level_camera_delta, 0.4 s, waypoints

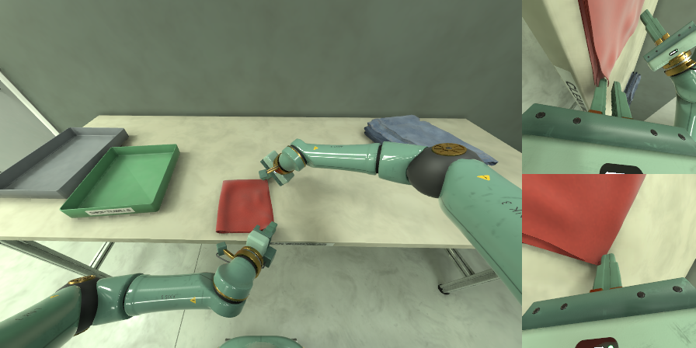R 14 488 462, -44 82 37, -63 -57 52, 0. L 33 486 247, 46 38 81, 19 -93 33, 10. Base. Head 0 46. Camera 1308, 0 72 70, 100 0 0

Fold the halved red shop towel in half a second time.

R500501500 L502496501498500501511 B500500500 E500500
